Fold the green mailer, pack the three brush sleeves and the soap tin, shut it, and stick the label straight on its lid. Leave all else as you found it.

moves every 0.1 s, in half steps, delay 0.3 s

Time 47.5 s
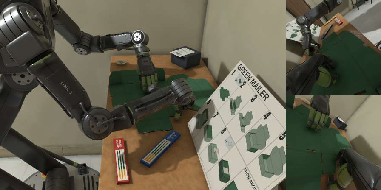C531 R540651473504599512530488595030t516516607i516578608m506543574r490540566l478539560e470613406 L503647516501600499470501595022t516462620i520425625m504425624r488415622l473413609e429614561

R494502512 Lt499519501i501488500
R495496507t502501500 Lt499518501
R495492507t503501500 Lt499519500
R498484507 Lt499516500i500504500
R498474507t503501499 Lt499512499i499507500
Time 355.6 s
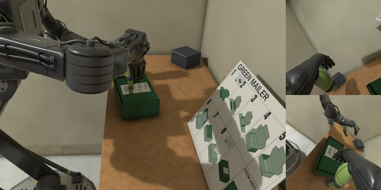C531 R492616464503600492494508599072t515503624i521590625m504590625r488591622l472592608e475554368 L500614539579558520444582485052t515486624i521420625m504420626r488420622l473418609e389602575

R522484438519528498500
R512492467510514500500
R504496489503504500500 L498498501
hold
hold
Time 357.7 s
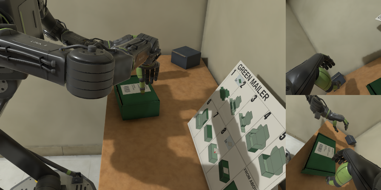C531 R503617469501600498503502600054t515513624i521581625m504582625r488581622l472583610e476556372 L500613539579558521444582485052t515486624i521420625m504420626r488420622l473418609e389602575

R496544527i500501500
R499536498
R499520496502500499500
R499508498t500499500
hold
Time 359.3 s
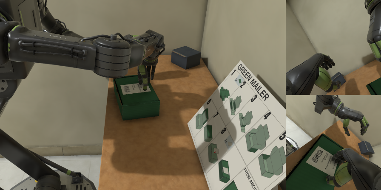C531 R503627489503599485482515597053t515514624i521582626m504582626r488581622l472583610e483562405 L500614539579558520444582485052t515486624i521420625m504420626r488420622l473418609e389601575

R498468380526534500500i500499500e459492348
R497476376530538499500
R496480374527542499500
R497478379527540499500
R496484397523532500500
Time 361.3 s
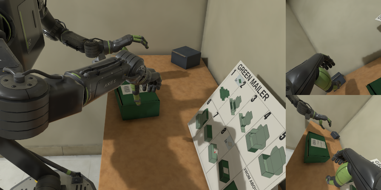C531 R503609438507598520534479592052t515513624i521580625m503581626r488581622l472583610e454557343 L500613538579558520444582485052t515486624i521420625m504420626r488420622l473418609e389601575

hold
hold
hold
hold
hold
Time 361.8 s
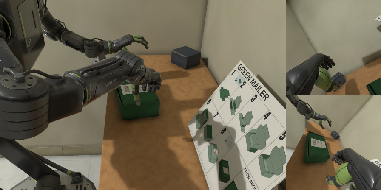C531 R503609438507598520534479592052t515513624i521580625m503581626r488581622l472583610e454557343 L500613538579558520444582485052t515486624i521420625m504420626r488420622l473418609e389601575

done
